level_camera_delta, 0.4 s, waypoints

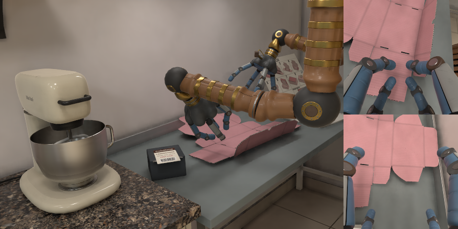R 358 324 1465, -55 82 -15, -1 18 98, 195, tips 0 -110 179, 110 0 179, 0 110 179, -110 0 178. L 142 386 1081, 49 79 38, 85 -53 1, 39, tips 0 29 179, 29 0 179, 0 -29 179, -29 0 179. Base. Camera 1351, -2 27 96, 100 8 0

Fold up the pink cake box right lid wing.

R502502503500500500500t500500500i500500500m500500500r500500500 L501500503500500500499t500500500i499500500m500501500r500500500 B500500500
